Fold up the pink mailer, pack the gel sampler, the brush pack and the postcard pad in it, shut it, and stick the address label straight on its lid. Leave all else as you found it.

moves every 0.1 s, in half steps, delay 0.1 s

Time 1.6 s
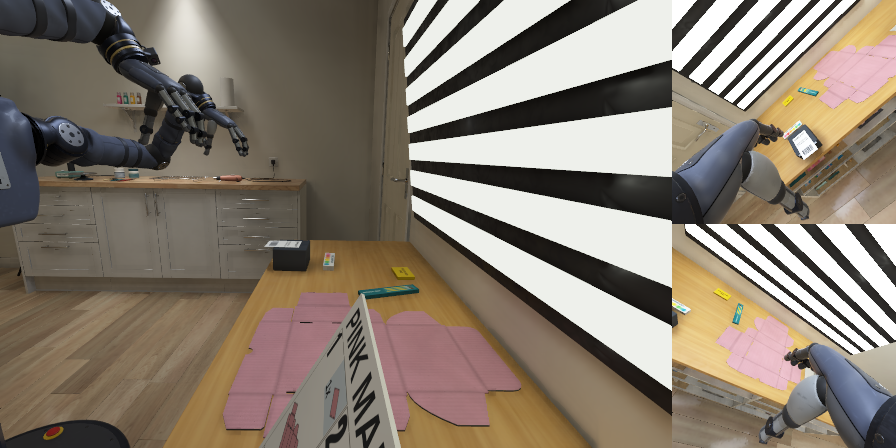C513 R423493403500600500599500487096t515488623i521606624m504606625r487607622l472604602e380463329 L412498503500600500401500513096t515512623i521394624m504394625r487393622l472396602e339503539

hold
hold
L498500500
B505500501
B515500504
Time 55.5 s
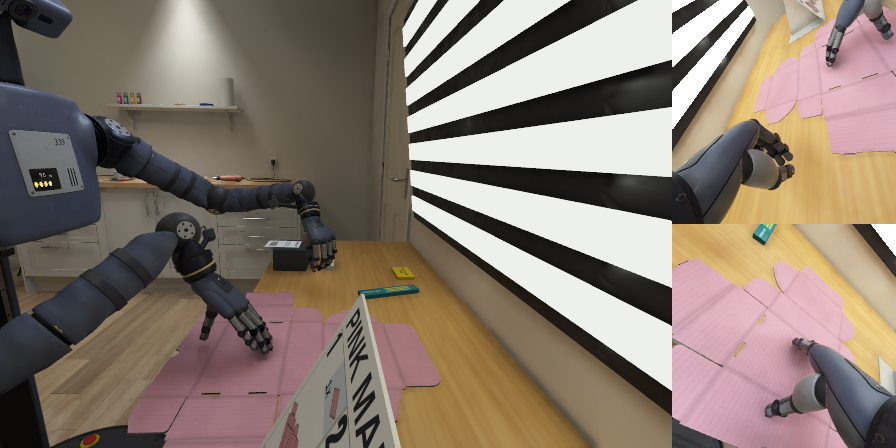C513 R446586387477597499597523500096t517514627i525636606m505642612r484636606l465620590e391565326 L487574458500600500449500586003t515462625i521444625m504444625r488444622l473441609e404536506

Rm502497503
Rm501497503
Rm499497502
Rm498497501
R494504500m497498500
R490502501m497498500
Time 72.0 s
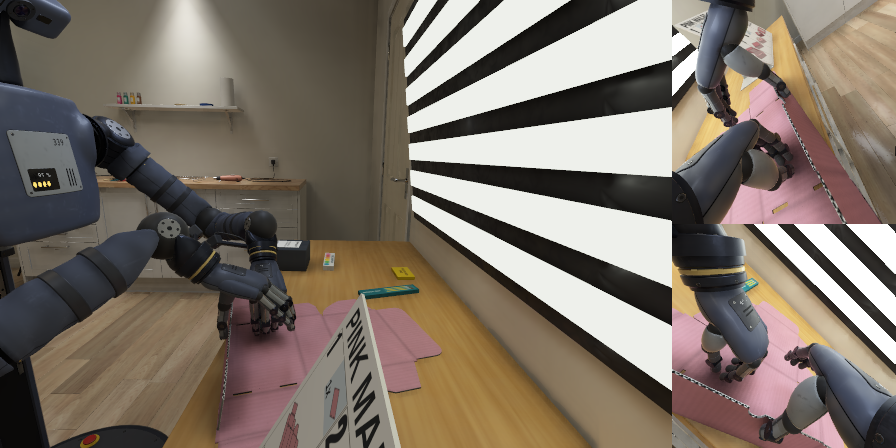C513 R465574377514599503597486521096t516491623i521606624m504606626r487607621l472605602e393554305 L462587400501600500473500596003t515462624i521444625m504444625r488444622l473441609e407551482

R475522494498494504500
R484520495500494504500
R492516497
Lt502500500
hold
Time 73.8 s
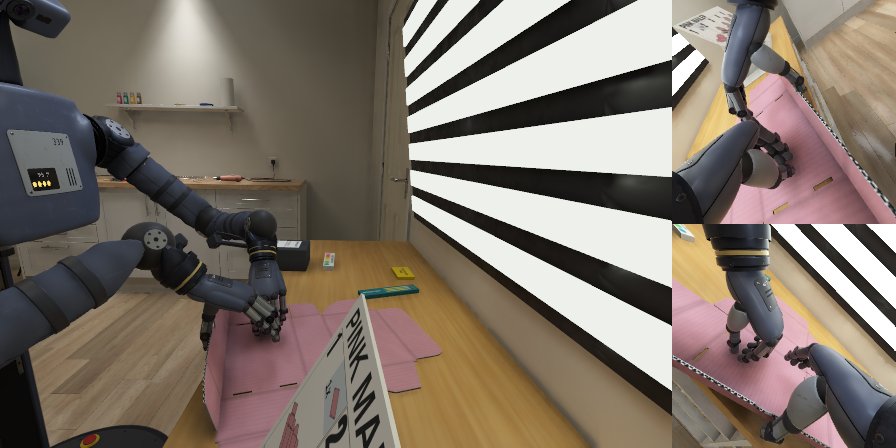C513 R459579376510599503596490527096t516492622i521606624m504606626r487607621l472605602e390554301 L462587400501600500474500597003t515462625i521443625m504444625r488444622l473441609e407550482

hold
Lt501499499
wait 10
Lt502498500
hold
hold
hold
hold
hold
hold
Lt502497500
Li500499501
hold
R502504498500500498500
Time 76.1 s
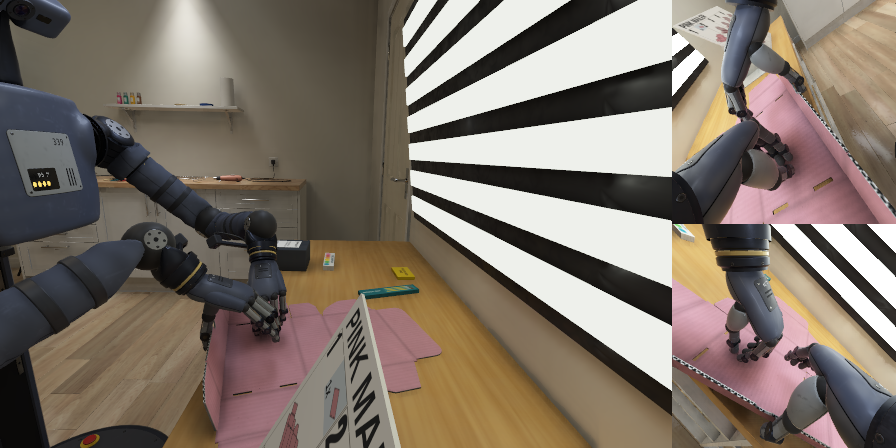C513 R459579376510599503596490527096t516492622i521606624m504606626r487607621l472605602e390554301 L462587400501600500474500597003t515462625i521444626m504444625r488444622l473441609e407551482

R500502496501500492500
R496500496503500488500
R494500496503500486500 Lt502497499i500498500
R496500496503500486500
R496500496505500486500
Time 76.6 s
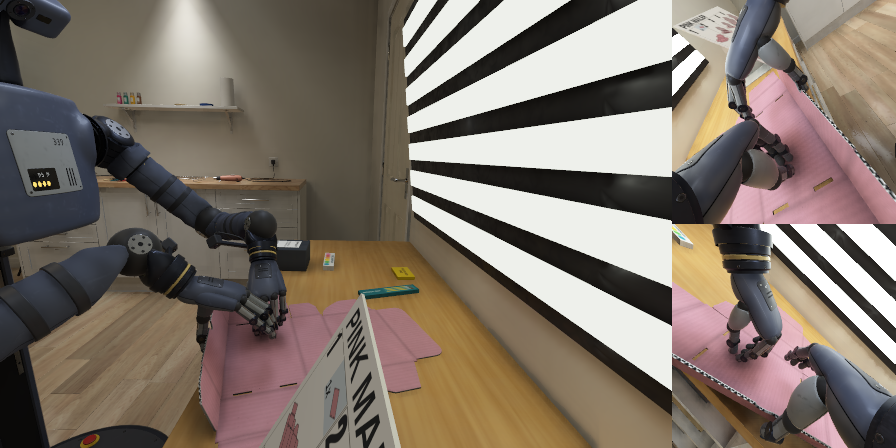C513 R457578376519598505594480526096t516492622i521606624m504606626r487607621l472605602e385554299 L462587400501600500474500597003t515462625i521445626m504444625r488444622l473441609e407551482

R496500496503500488500
R500502498502500494500t500497501
Rt500496501
Rt500497500
hold
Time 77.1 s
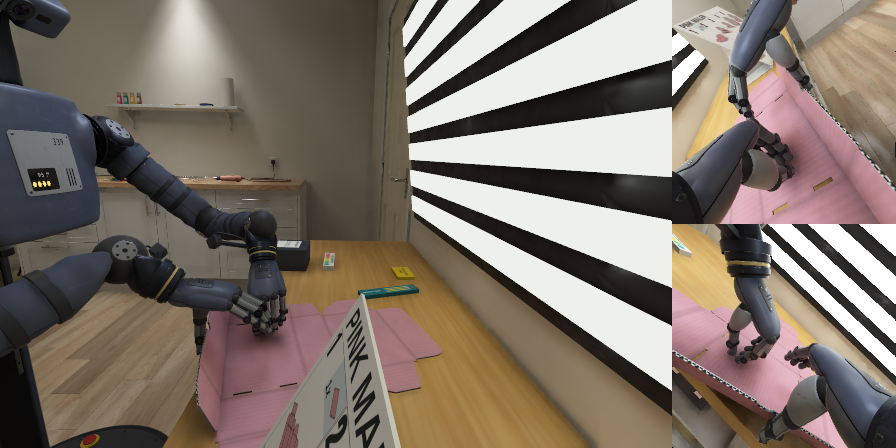C513 R456577375527596507593473526096t515487623i521606624m504606626r487607621l472605602e381555297 L462587400501600500474500597003t515462624i521444625m504444625r488444622l473441609e407551482

hold
R504504500
Lt503497499
hold
Rt500502501
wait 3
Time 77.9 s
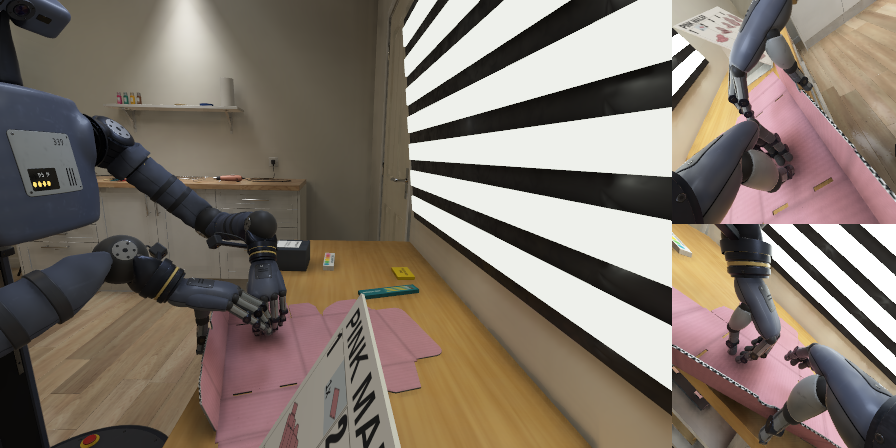C513 R456577375526596507593473526096t515488623i521606624m504606626r487607621l472605602e381555297 L462588400501600500474500597004t515463624i521445625m504444625r488444622l473441609e407551482

Lt503496500
hold
Li500498501
hold
hold
Rt500499500
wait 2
R500498498502500494500 Li500498500
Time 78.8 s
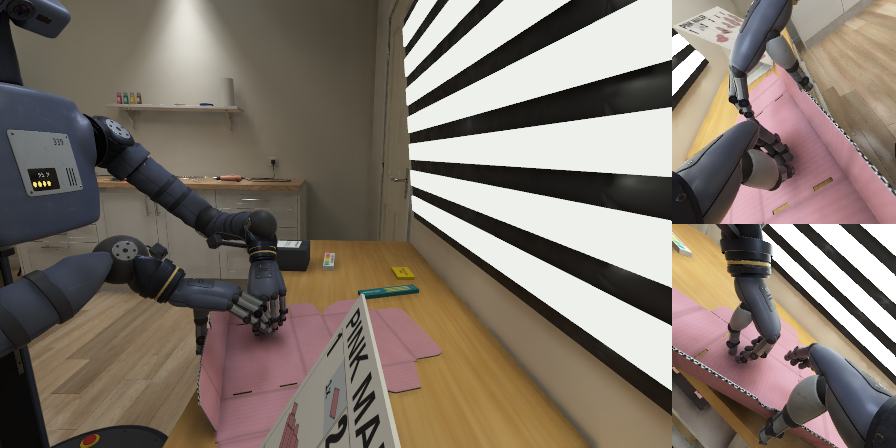C513 R456577375527596507593473526096t515487623i521606624m504606626r487607621l472605602e381555297 L462587400501600500474500597003t515462624i521444625m504444625r488444622l473441609e407551482

R496494496505500488500t500501500
R492492495507500483500 Lt503496499
R492492495507500479500
R490496495508502477500
R488498495508500477500
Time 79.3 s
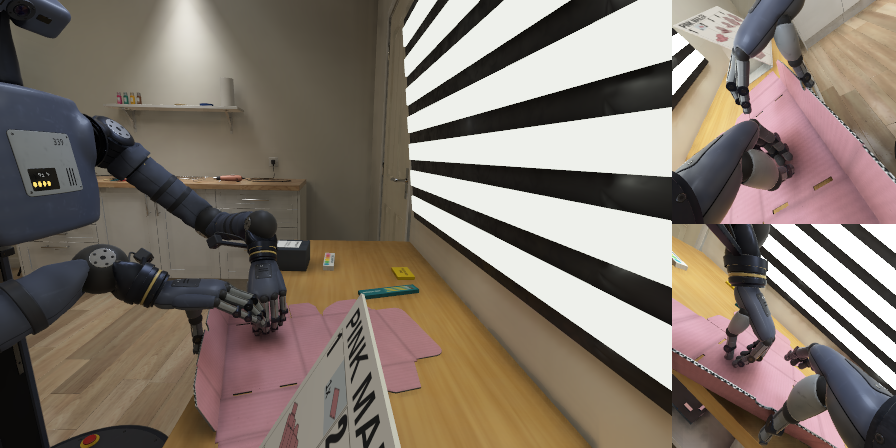C513 R454575375540591511588458524096t515487623i521606624m504606626r487607621l472605602e374556295 L462588400501600500474500597003t515462624i521444625m504444625r488444622l473441609e407551482

R488500495508500475500e449504490
R487504493506500475500 Lt503497500i500499501
R488506495506500477500
R490506495507500479500
R490508495507500481500
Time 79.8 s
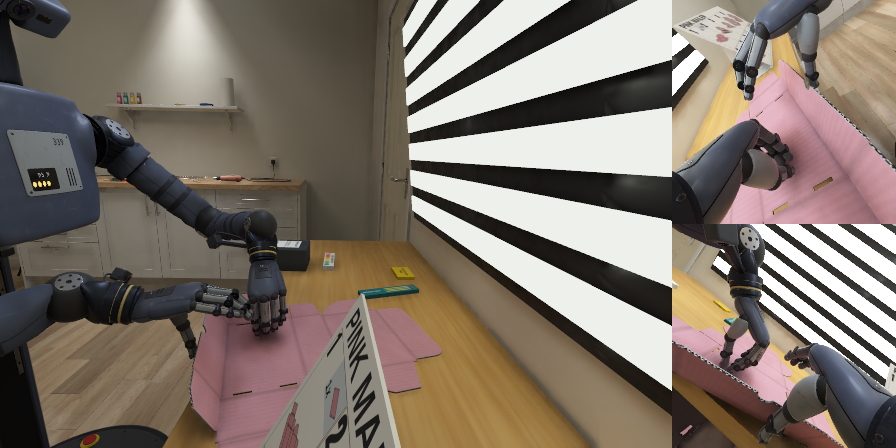C513 R450574374559579517576438521096t515488623i521606624m504606626r487607621l472605602e360558293 L462587400501600500474500597003t515462625i521444626m504444625r488444622l473441609e407551482

R492508495505500484500
R496508498
Lt503498499
hold
hold
hold
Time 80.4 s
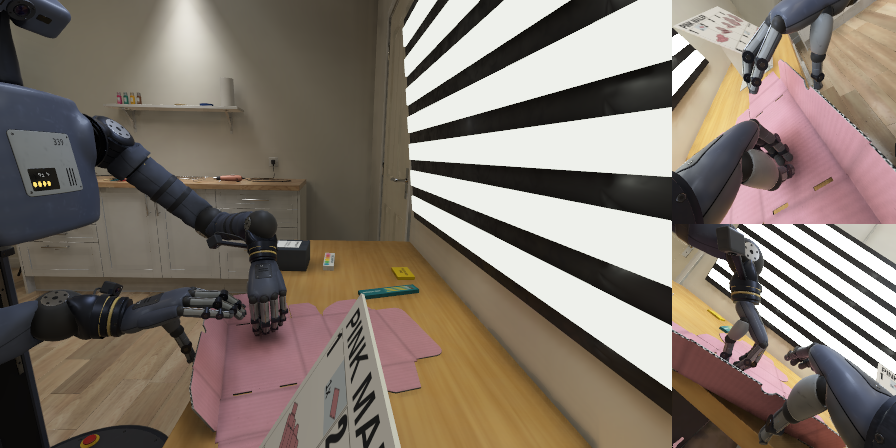C513 R449575373566572519570431519096t515488623i521606624m504606626r487607621l472605602e351559295 L462587400501600500474500597003t515463624i521445625m504444625r488444622l473441609e407551482

hold
hold
hold
Lt503496500
Li500497501
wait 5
Lt502497499i500497500
hold
hold
Lt502498500
hold
hold
Li500499501
hold
hold
Lt502498500i500499501
Lt502498500
hold
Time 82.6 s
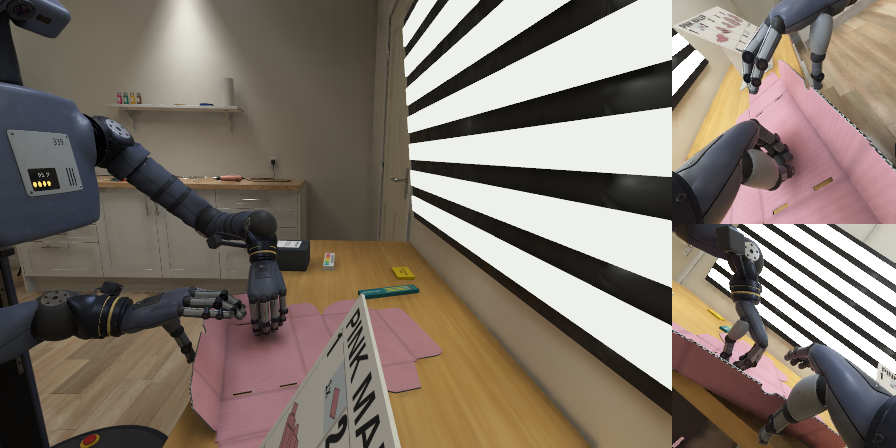C513 R449575373566572519570431519096t515488623i521606624m504606626r487607621l472605602e351559295 L462587400501600500474500597003t515462625i521444626m504444625r488444622l473441609e407551482

hold
Li501498500
hold
hold
hold
Lt502499499
hold
Lt502499500
hold
hold
Li499499501
hold
hold
Lt502498500
hold
hold
Li500498500
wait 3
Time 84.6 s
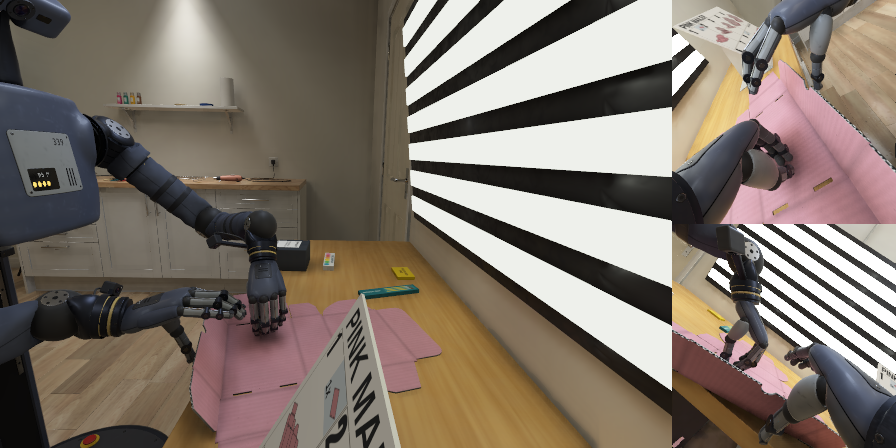C513 R449575373566572519570431519096t515488623i521606624m504606626r487607621l472605602e351559295 L462587400501600500474500597003t515462625i522444625m504444625r488444622l473441609e407551482

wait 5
Li501500500
hold
hold
hold
hold
Lt502499499
Li499500500
hold
hold
Lt503498500i500499501
hold
hold
hold
R504502500 Lt503497501i500498501
Li500497501
Lt504496501
Lt504497500
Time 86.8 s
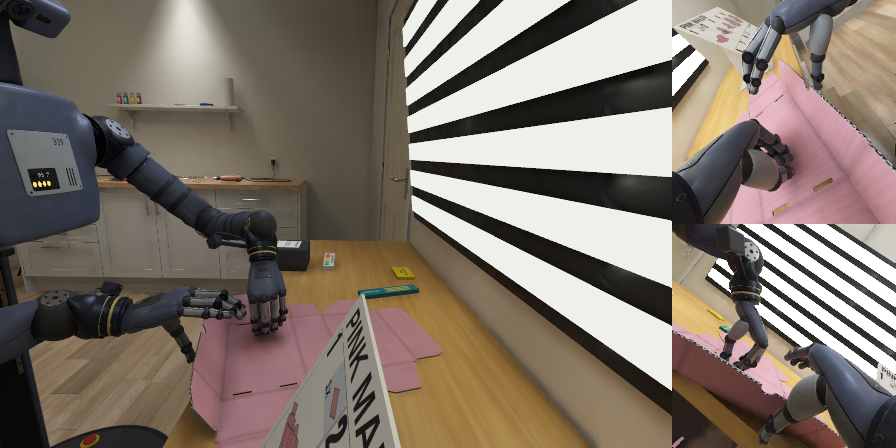C513 R449575373566572519570431519096t515488623i521606624m504606626r487607621l472605602e351559295 L462587400501600500474500597003t515463625i521445626m504444625r488444622l473441609e407551482

L504504500500500500500
L502504500500500502500t503498499
L500506500t501500499i500499500
L502502504500498500500t498502500i500499500
L514500505500496500500t497502500
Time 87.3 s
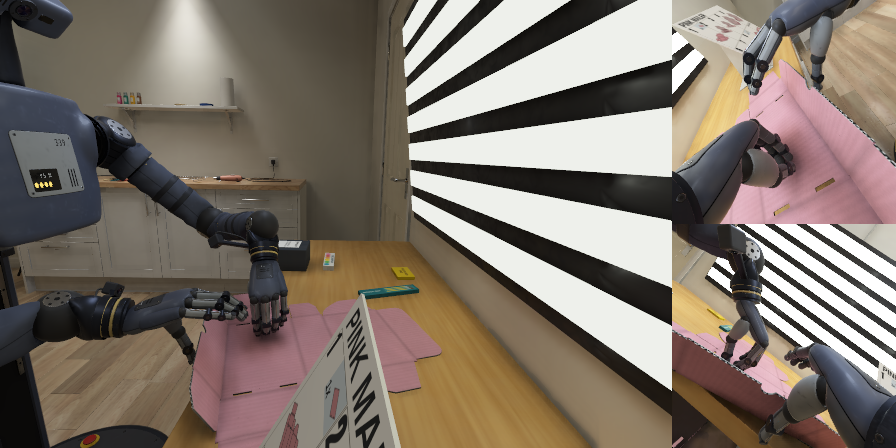C513 R449575373566573519570431519096t515488623i521606624m504606626r487607621l472605602e351559295 L462587399500600500474500597001t518460624i521444626m504444625r488444622l473441609e407550482

L530500504500494502500
L542500503500494502500
L538502501i500501500
L530506502500498500500t500501500
L518508501500498500500
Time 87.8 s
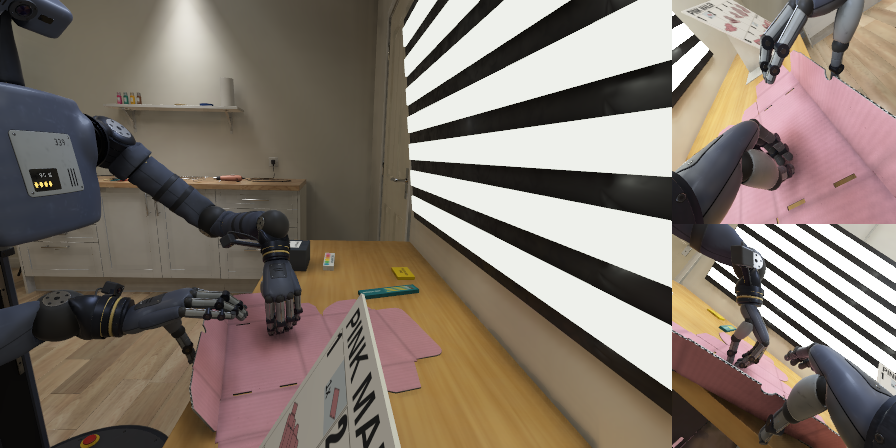C513 R449575373566573519570431519096t515488623i521606624m504606626r487607621l472605602e351559295 L470587400499600500470499595003t515462624i521444626m504444625r488444622l473441609e411548479

hold
Lt498500500i500499500
hold
Lt497500500i500498500
hold
Lt496500500
hold
Lt495500500
hold
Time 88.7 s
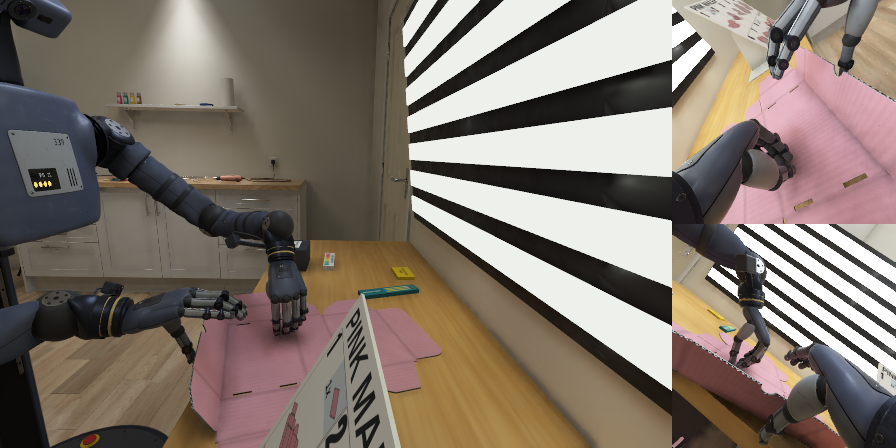C513 R449575373566573519570431519096t515488623i521606624m504606626r487607621l472605602e351559295 L472587400499600500469499595003t516462624i521444625m504444625r488444622l473441609e411548478

Lt495500500
hold
Lt495501500i500501500
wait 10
Lt496502499
hold
Lt496502500
L500512504t499502500i500499500
L500518504t500501501
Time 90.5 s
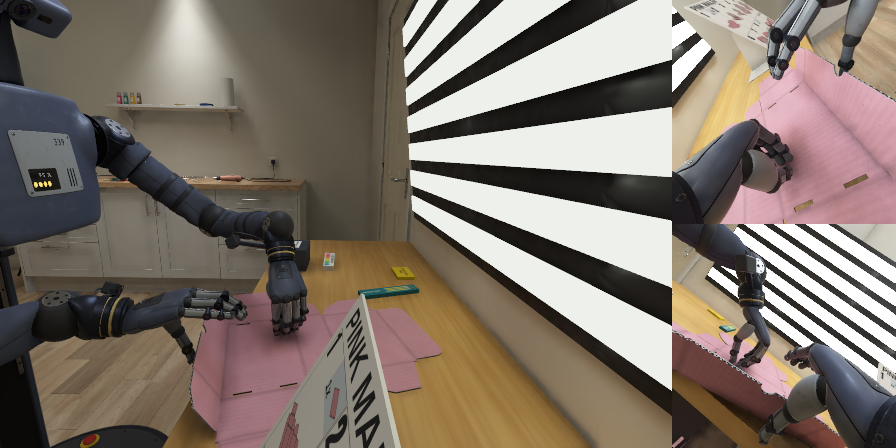C513 R449575373566573519570431519096t515488623i521606624m504606626r487607621l472605602e351559295 L472588400499600500469500595003t512463624i521445625m504444625r488444622l473441609e411548478

L500522504t501501501
L500526504
L500530502t501501501i500499501
L500532502t501502501
Lt502502501i500498501
Lt502501501
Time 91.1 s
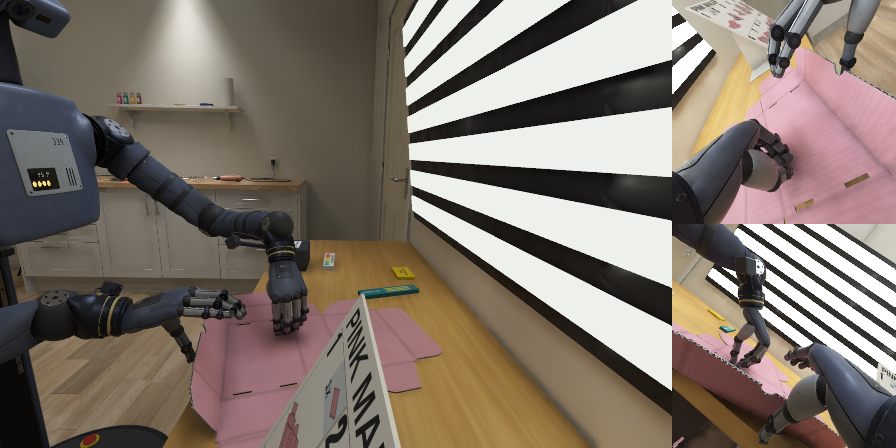C513 R448575373566572519570431519096t515488623i521606624m504606626r487607621l472605602e351559295 L472588400500600500469500595003t513462624i521445625m504444625r488444622l473441609e411548478

hold
Lt502501501
Lt502501501i500497501
hold
Lt503501501
R506502500
R512496501498500506500 L496534502
R518490503497500512500 Lt503502501
R522488504495500518500
R527490506495500520500
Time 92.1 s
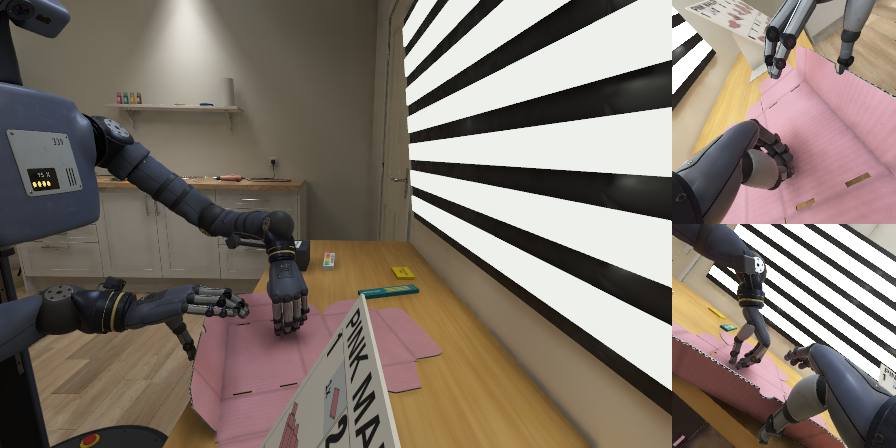C513 R450574374563575518573434520096t515488623i521606624m504606626r487607621l472605602e355559294 L472587400500600500469500595003t514462625i521444626m504444625r488444622l473441609e411548478

R529492508494500523500
R533494508494502525500
R535496508494504525500 Li500497500
R537498507492504525500 Lt504502500
R541500507492504527500
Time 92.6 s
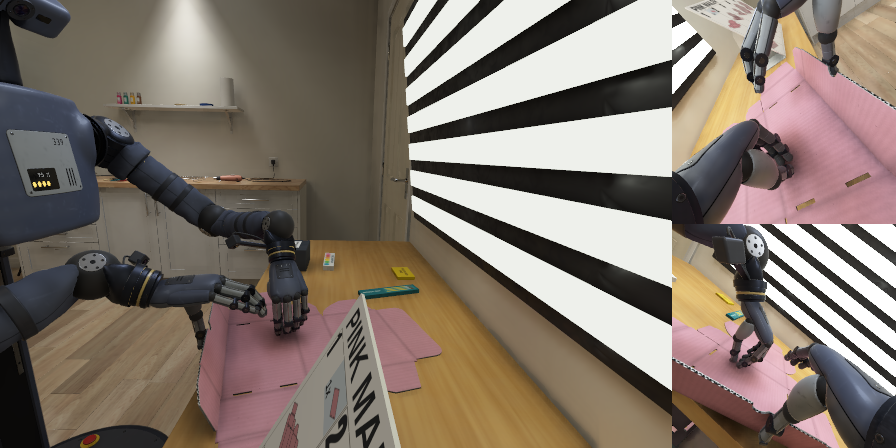C513 R457572375545589512586454522096t515487622i521606624m504606626r487607621l472605602e375557297 L472587400500600500469500595003t514462625i521443625m504444625r488444622l473441609e411548478

R545500509494506527500
R547504509494506525500t500502501
R547510511496504522500 Li500499501
R547512511497504518500t500503501e548490529
R545514511499502510500 Lt504501501
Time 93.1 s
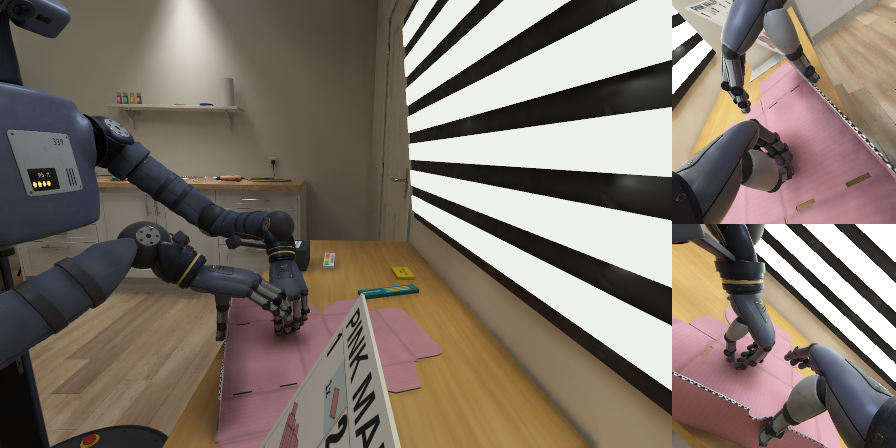C513 R467573378524597506595475520096t515485622i521606624m504606626r487607621l472605602e391556306 L472588400500600500469500595004t514463624i521444625m504444625r488444622l473441609e411548478

R541516509498500504500t501505501
R535516508t501507502
R531518506500500502500t501508502
R527520506t501507502
R518514503t501507502 Lt505500501
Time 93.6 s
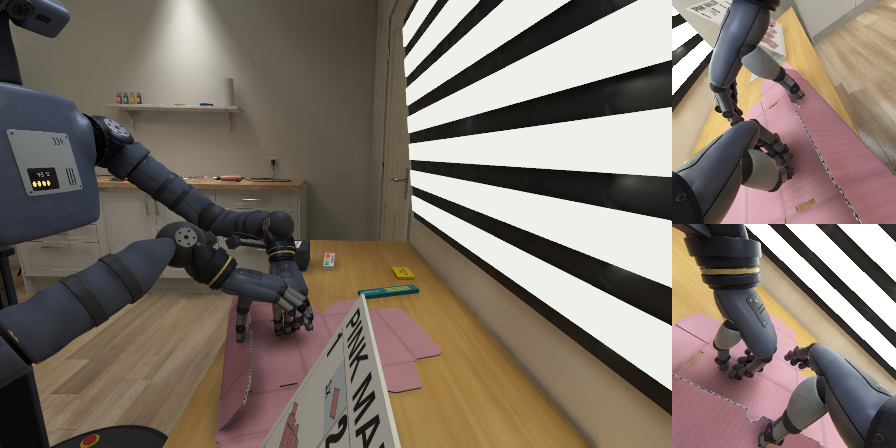C513 R474576380520598504596480520096t515485622i521606624m504606626r487607621l472605602e395555309 L472588400500600500469500595004t514463624i521444625m504444625r488444622l473441609e411548478

R512508501t501508503
Rt501510503
Rt501512504
Rt501514504
Rt502515505 Li501499501
Rt502516505
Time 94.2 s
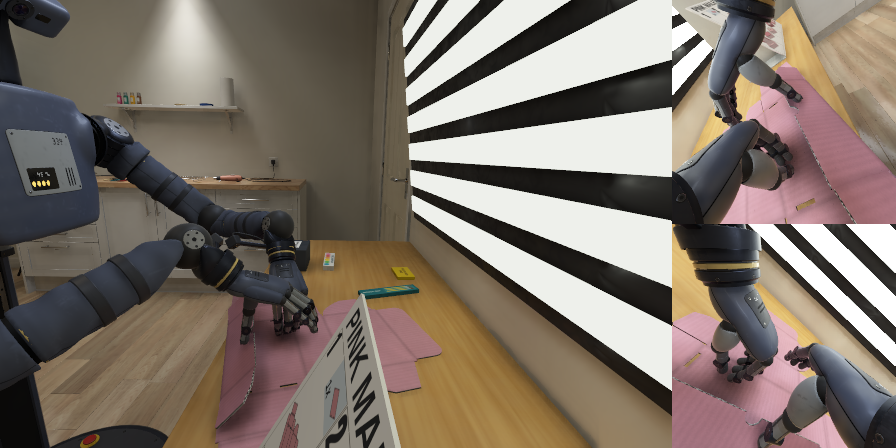C513 R476577380519598504596481520096t514482621i521606624m504606626r487607621l472605602e396555310 L472587400500600500469500595003t515462625i521443626m504444625r488444622l473441609e411548478

Rt502517505 Li500500501
Rt502517505 Lt505501501
Rt502518505 Li500499500
R500500496500502496500t502518505
R487492493502502494500t502519505 Lt505500500
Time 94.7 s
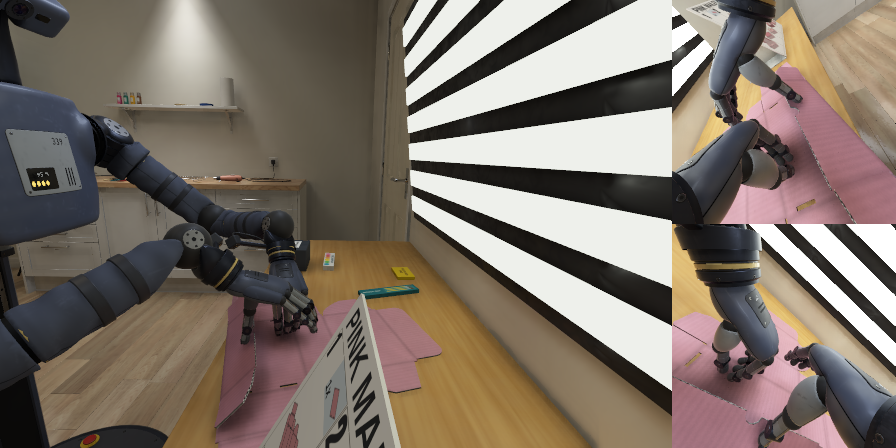C513 R475577380519598504596481520096t515484622i521606624m504606626r487607621l472605602e396555310 L472587400500600500469500595003t515462625i521444626m504444625r488444622l473441609e411548478

R477486492501500492500t502518504 Li500499500
R467486490501496490500 Lt505501500
R459490489503496488500t501507501
R455496487505496488500t500501500
R455502487505494486500t500497500
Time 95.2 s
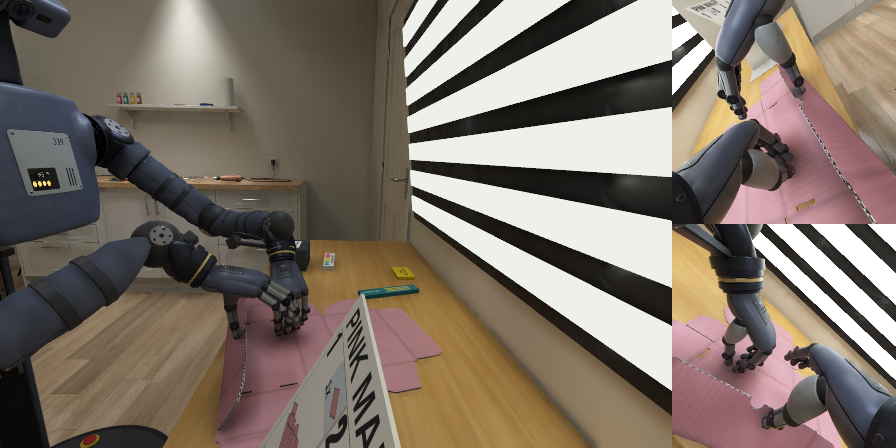C513 R465573378528596507593471522089t516501626i521606624m504606626r487607621l472605602e388556303 L473587400500600500469500595004t515463624i521444626m504444625r488444622l473441609e411548478

R455506487505494482500t500494499e445500460
R459510489505496484500t500494499
R467512492503496486500t500494498
R482508495t499493498
R494506498502498498500t499494498 Lt505500500
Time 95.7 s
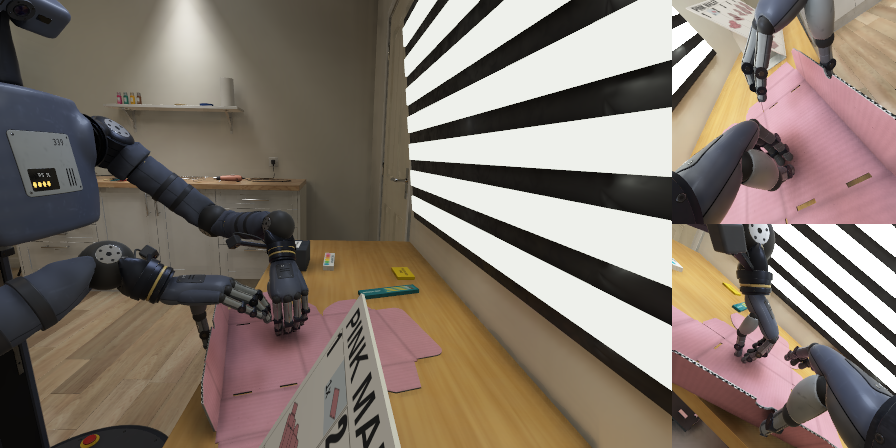C513 R456574376540591510588458524096t516492624i521606624m504606626r487607621l472605602e375557296 L473587400500600500469500595004t515463624i521444626m504444625r488444622l473441609e411548478

Li500499499
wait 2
L494534500
Li500501501
Lt504501501
hold
Lt504500501
